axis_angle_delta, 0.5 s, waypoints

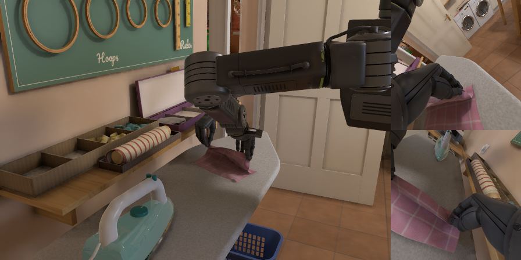R 578 -109 949, -7 3 -100, 37 93 1, 0, tips 15 37 103, 18 47 105, 4 39 105, -11 38 102, -23 41 91. L 405 -68 946, 0 -12 -99, -4 99 -12, 0, tips 12 -37 104, 18 -43 106, 3 -41 106, -11 -38 103, -23 -40 92. Base. Camera 37 911 1366, 48 -82 -30, -87 -50 0

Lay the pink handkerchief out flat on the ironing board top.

right position: 0.7 2.5 -2.4; rotation: -0.99 0.14 0.05 7.9; thumb: 0.0 1.4 -0.6; index: -0.1 -1.0 -0.5; middle: 0.0 -0.4 -0.3; ring: 0.0 0.1 0.0; little: -0.1 0.0 0.0
left position: 0.7 3.1 -2.3; rotation: -0.97 -0.05 -0.25 7.0; thumb: 0.3 -2.0 -1.0; index: -0.2 1.2 -0.5; middle: 0.1 0.8 -0.5; ring: 0.0 -0.1 0.0; little: 0.0 0.1 0.0
